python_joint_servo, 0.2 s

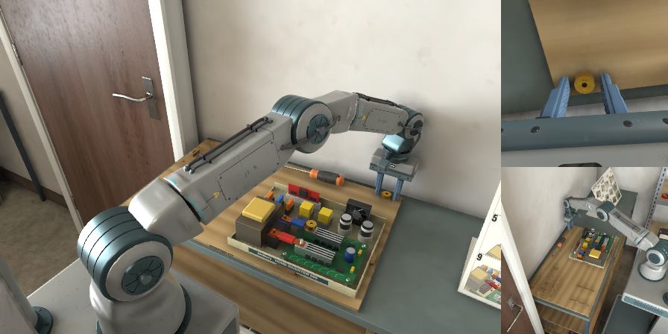R joints 16 71 -10 43 11 67 -24, 728 -234 28, 0 0 -100, -1 100 0, 38. Torso joints 555. Base. Camera -158 -390 702, 67 47 -57, 56 -83 -2
arm.servo_j([0.275, 1.236, -0.178, 0.751, 0.185, 1.162, -0.415])
arm.gripper.move(0.038)
torso.move(0.555)
base.move(0.000, 0.000, 0.000)

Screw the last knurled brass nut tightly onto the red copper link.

arm.servo_j([0.275, 1.237, -0.178, 0.749, 0.185, 1.163, -0.414])
